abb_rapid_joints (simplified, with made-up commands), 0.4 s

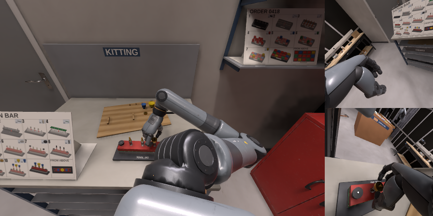R joints -53 35 60 139 107 -98 -66, 191 -433 946, 0 0 -100, 48 88 0, 18, tips 17 23 108, 26 70 109, 6 44 74, -13 40 67. L joints 76 126 -60 142 105 -51 25, 450 300 1128, 0 0 -100, -96 29 0, 32, tips 17 -22 124, 26 -71 124, 6 -71 124, -13 -40 67. Torso joints 645. Base. Head -77 36. Camera 69 -85 1415, 18 -78 -59, -98 -22 0
T_ROB_R: MoveAbsJ [-53.2,34.5,59.7,139.0,107.4,-97.6,-66.3], v10, fine, tool0;
T_ROB_R: g_MoveTo 17.7;
T_ROB_R: Set_thumb [16.8,22.6,107.7];
T_ROB_R: Set_index [26.1,69.8,109.1];
T_ROB_R: Set_middle [5.6,43.8,74.4];
T_ROB_R: Set_ring [-13.1,40.4,66.6];
T_ROB_L: MoveAbsJ [75.6,125.9,-60.2,142.3,105.1,-51.2,24.6], v10, fine, tool0;
T_ROB_L: g_MoveTo 32.2;
T_ROB_L: Set_thumb [16.6,-22.2,123.6];
T_ROB_L: Set_index [25.7,-70.8,124.3];
T_ROB_L: Set_middle [5.6,-71.2,124.1];
T_ROB_L: Set_ring [-13.1,-40.0,66.7];
Set_torso [645.4];
Set_base [0.0,0.0,0.0];
Set_head [-77.3,36.5];

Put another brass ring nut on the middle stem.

T_ROB_R: MoveAbsJ [-52.4,36.6,63.9,138.5,111.2,-99.5,-63.3], v80, fine, tool0;
T_ROB_R: g_MoveTo 22.0;
T_ROB_R: Set_thumb [16.8,19.1,107.7];
T_ROB_R: Set_index [26.0,73.3,109.1];
T_ROB_R: Set_middle [5.6,43.7,74.7];
T_ROB_R: Set_ring [-13.1,40.1,66.9];
T_ROB_L: MoveAbsJ [75.5,125.8,-60.2,142.3,105.0,-51.2,24.7], v10, fine, tool0;
T_ROB_L: g_MoveTo 32.1;
T_ROB_L: Set_thumb [16.8,-22.0,123.6];
T_ROB_L: Set_index [26.0,-70.7,124.3];
T_ROB_L: Set_middle [5.6,-71.0,124.1];
T_ROB_L: Set_ring [-13.2,-40.1,65.9];
